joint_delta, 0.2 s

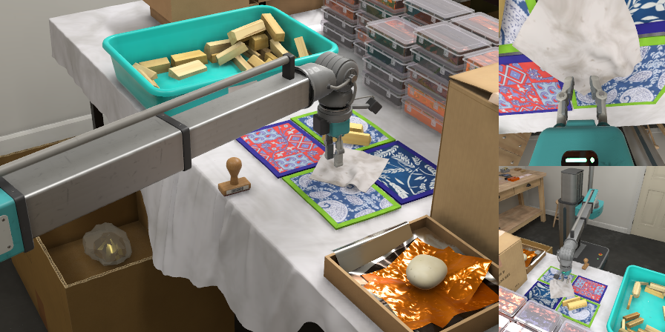R joints 78 277 270 -1 -88 16, 264 -1010 38, -1 -3 -100, -100 7 1, 24. Torso joints 494. Camera -865 -162 888, 74 -42 -53, -50 -87 -1

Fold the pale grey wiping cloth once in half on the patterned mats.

R504497497502500586500 T501
